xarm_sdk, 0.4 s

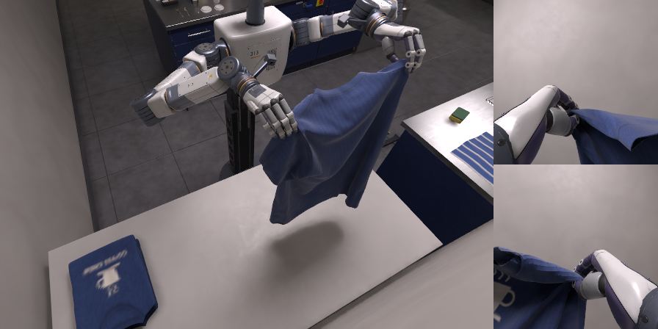R 636 -220 699, 74 26 -63, 67 -14 73, 0, tips 16 51 119, 20 60 125, 3 56 125, -12 53 122, -27 55 109. L 645 117 765, 75 -14 -65, -66 -12 -74, 0, tips 14 -49 120, 19 -59 126, 4 -59 125, -12 -52 122, -28 -55 109. Base. Camera 997 -526 1183, -52 27 -81, 46 89 0
right.set_servo_cartesian([636.0, -220.4, 699.0, 130.7, -15.9, 96.0])
right.set_gripper_position(0)
right.move_thumb(15.8, 50.7, 119.3)
right.move_index(19.9, 60.1, 125.3)
right.move_middle(3.3, 56.5, 124.7)
right.move_ring(-12.3, 52.6, 121.9)
right.move_little(-27.3, 55.0, 109.0)
left.set_servo_cartesian([645.2, 116.6, 764.5, -131.2, -10.6, -91.4])
left.set_gripper_position(0)
left.move_thumb(13.9, -49.1, 119.6)
left.move_index(19.1, -58.6, 125.6)
left.move_middle(3.9, -58.5, 125.0)
left.move_ring(-12.1, -52.4, 121.7)
left.move_little(-27.5, -54.5, 109.2)
base.move(0.0, 0.0, 0.0)

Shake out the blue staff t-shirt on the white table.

right.set_servo_cartesian([646.2, -225.7, 752.1, 130.4, -10.5, 94.3])
right.move_thumb(19.4, 72.3, 106.4)
right.move_index(19.7, 38.9, 116.3)
right.move_middle(4.3, 47.8, 120.6)
right.move_ring(-12.4, 52.5, 121.9)
left.set_servo_cartesian([647.2, 132.8, 762.2, -130.7, -9.3, -93.7])
left.move_thumb(19.0, -70.8, 107.4)
left.move_index(19.4, -37.1, 116.2)
left.move_middle(4.6, -49.6, 121.2)
left.move_ring(-12.1, -53.2, 121.7)
left.move_little(-27.4, -54.9, 109.2)
base.move(0.0, 0.1, 0.0)
